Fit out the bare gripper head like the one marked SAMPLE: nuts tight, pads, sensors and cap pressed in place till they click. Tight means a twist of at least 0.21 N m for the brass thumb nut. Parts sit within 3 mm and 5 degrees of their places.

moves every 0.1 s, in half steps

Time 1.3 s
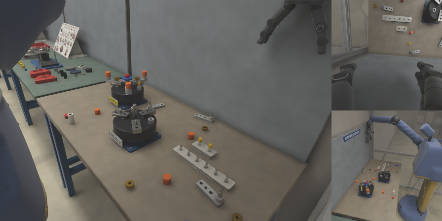C529 R599528423500600500432500573152t500408677i515590678m485590678e494435380

R496496499
B500503499
B499509498
B497519496
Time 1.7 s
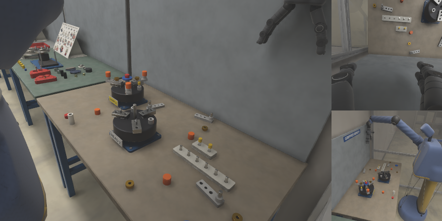C529 R598528424500600500432500574152t500408677i515590678m485590678e493435380

R492496504 B495529494
B494538491
B494546490
B493553488
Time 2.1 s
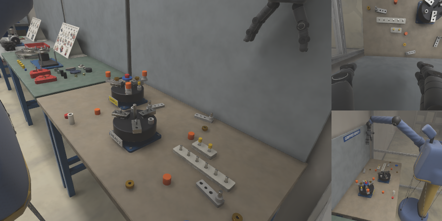C529 R586528429500600500434500575152t500408677i515590678m485590678e482435388

B492559487
B491564486
B490568485
B490570485
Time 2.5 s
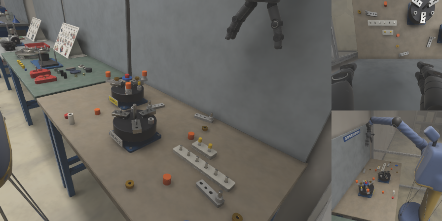C529 R570528438500600500438500578152t500408677i515590678m485590678e465435401

B490570485
B490569485
B491567485
B492564486
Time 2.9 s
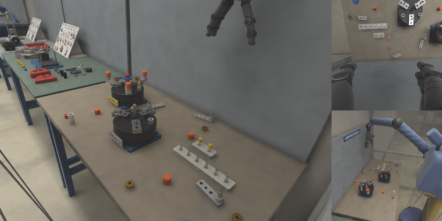C529 R553528448500600500441500581152t500408677i515590678m485590678e447435415

B492558487
B492551489
B494544490
B495535492
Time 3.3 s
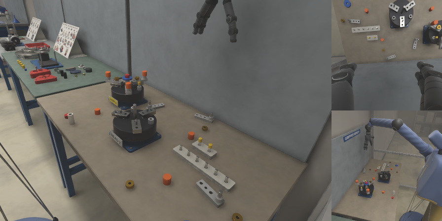C529 R542528456500600500443500582152t500408677i515590678m485590678e433435427

B496527494
B497517497
hold
hold
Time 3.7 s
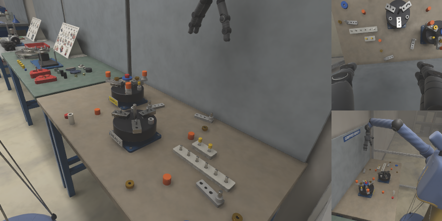C529 R537528459500600499444500583152t500408677i515590678m485590678e428435432

hold
hold
hold
hold
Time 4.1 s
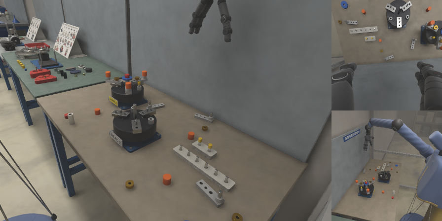C529 R538528459500600500444500583152t500408677i515590678m485590678e428435432

R494500500
R497512497e515522494
R498528499e516538493
R497542500e515550494
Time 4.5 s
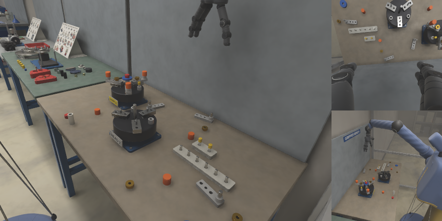C529 R538533458500600500444500583152t500408677i515590678m485590678e428439432

R497548500e513554500
R496548502e512554502
R494540500e513550498
R494538500e512548495
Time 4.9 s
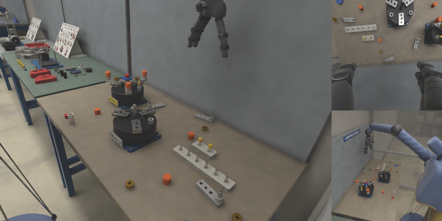C529 R538543458500600500444500583152t500408677i515590678m485590678e428448433

R496538499e512550495
R497540500e514550496
R497538500e514548496
R496536502e514546496
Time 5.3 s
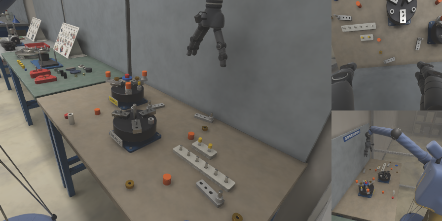C529 R538552458500600500444500583152t500408677i515590678m485590678e428457433

R494534500e512546495
R494528500e513544490
R497516500e515534489
hold
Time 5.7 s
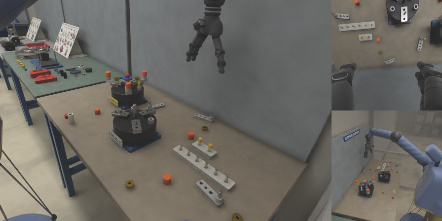C529 R538558458500600500444500583152t500408677i515590678m485590678e428465432

R497496500
hold
hold
hold
Re513500490
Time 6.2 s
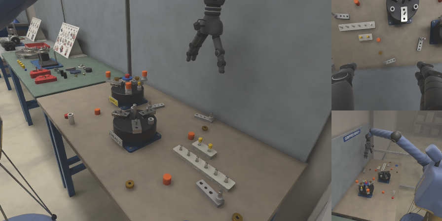C529 R538557458500600500444500583152t500408677i515590678m485590678e428465432

Re512488479
Re512478471
Re511476468
Re510478469
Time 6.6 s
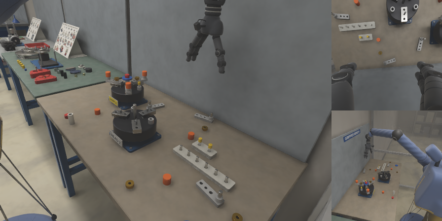C529 R538558458499600500444500583152t500408677i515590678m485590678e428459427

R496496499501494498500t500506500i500494500m500494500e508484475
R492496491501480498500t500512500i500488500m500488500e502492488
R487498481498464499500e497500503
R485500471498444499500t500510499i500490499m500490499
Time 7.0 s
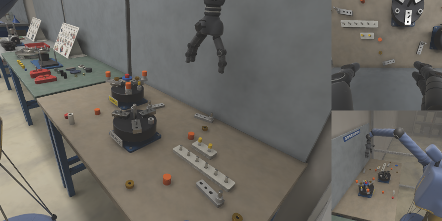C529 R537558456500600500433500574139t500419677i515580679m485580679e427456424

R483500465500432500500t500507499i500489499m500489499e490506515
R485500469500442500500t500507500i500489500m500489500e495500503
R490498484500470500500t500506500i500488500m500488500e503500497
Rt500507500i500487500m500487500e508504496
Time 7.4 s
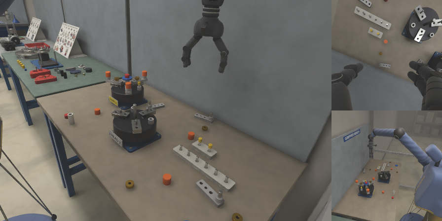C529 R535558450500600500410500544118t500427677i515567678m485567678e423455427

Rt500507500i500488500m500488500
Rt500508500i500488500m500488500
Rt500508500i500488500m500488500
Rt500509500i500488500m500488500
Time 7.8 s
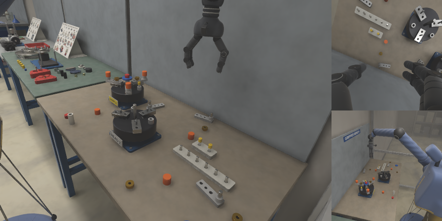C529 R535558451500600500410500544095t500436677i515553678m485553678e423455427

Rt500509500i500488500m500488500
Rt500510500i500488500m500488500
R494494500t500510500i500488500m500488500
R492494501t500511500i500488500m500488500
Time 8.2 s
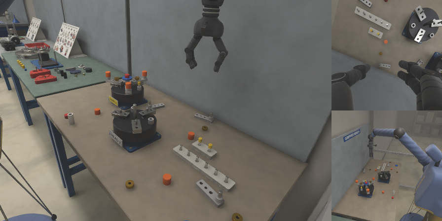C529 R535558450500600500410500544069t500447677i515539678m485539678e423455426

Rt500512500i500488500m500488500
Rt500512500i500488500m500488500
Rt500512500i500495500m500495500
Rt500512500i500495500m500495500
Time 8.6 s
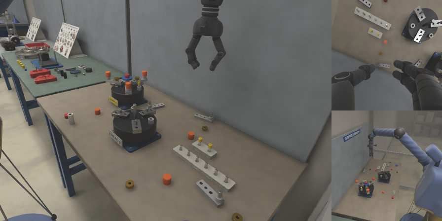C529 R534558450500600500410500544043t500461677i515526678m485526678e423455427

Rt500512500i500497500m500497500
Ri500499500m500499500
Rt500507498i500492498m500492498
Rt500504500i500499500m500499500
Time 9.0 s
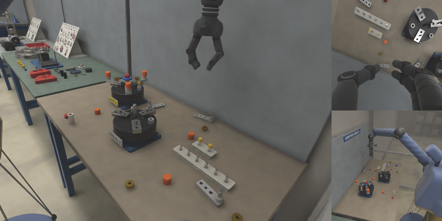C529 R534558450500600500410500544028t500473676i515523678m485523678e423455427

R498496499t500507498i500495499m500495499
R501496496t500514496i500491497m500491497 B499501502
R503498490t500501500i500499500m500499500 B499501503
R504498485t500497502i500504501m500504501 B499501504
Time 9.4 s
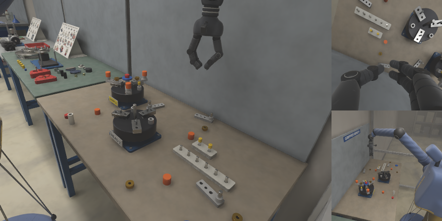C529 R534558450500600500410500544010t500483674i515516676m485516676e423455427

R508496481500502500500 B498501506
R511496478500504500500 B497501508
R512496473498504499500 B497502510
R514496468498504499500t500499500 B496502511
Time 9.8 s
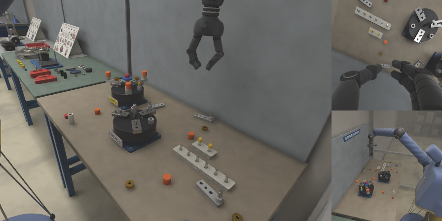C529 R535558450500600500410500544023t500477677i515522678m485522678e423455427

R517498464500506500500 B495502512
R520496457501506498500 B495503513
R523496454501506498500 B495503515
R523496454500506500500 B495503516
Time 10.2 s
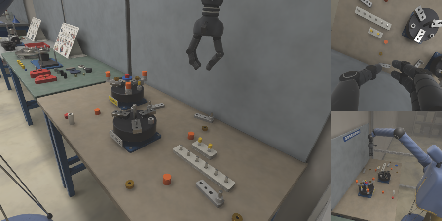C529 R534558450500600500410500544024t500476677i515522678m485522678e422454428

R525498448500506500500 B494503517
R529498444498508499500 B494503518
R529496441498508499500 B493503520
R530496439500508500500 B493504521
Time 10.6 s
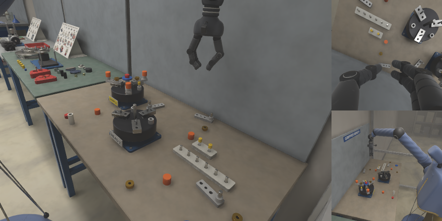C529 R535558450500600500410500544024t500476677i515522678m485522678e422454429

R531496435500508500500 B493504521
R534496432498508499500 B492504522
R534498432498508499500 B492504523
R536496429500510500500 B492504524
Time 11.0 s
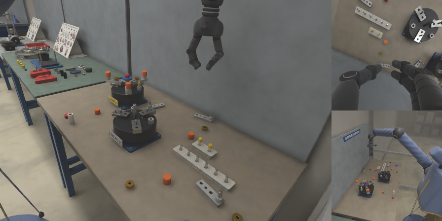C529 R534558451500600500410500543024t500476677i515522678m485522678e422454431

R536496429500510500500 B492505524
R539498426498510499500 B491505524
R538496424498510499500 B491504524
R539496423500510500500 B491504525
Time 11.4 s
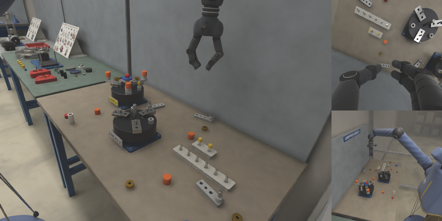C529 R534558451500600500410500544024t500476677i515522678m485522678e422454431

R539496423501510498500 B491505526
R540498424498510499500 B491505526
R538496424498510499500 B491504525
R539498423498510499500 B491504525
